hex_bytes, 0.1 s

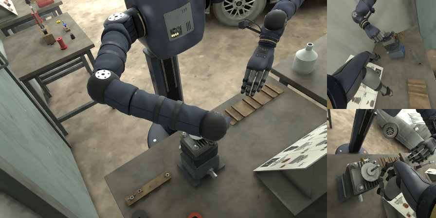R 53 686 471, 0 100 -1, 24 1 97, 7, tips 15 32 106, 22 63 108, 7 45 70, -10 41 63, -21 40 57. L 215 647 667, -14 98 -13, 50 18 85, 96, tips 15 14 122, 21 -109 123, 4 -109 124, -13 -109 121, -28 -107 100. Base. Camera 894, -12 74 66, 99 16 0

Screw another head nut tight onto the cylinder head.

800800800800800800F9E7F180F8008017F2801800800800800800800800800800800800800800800800000800800800800800800800800800800800800800800800800800800
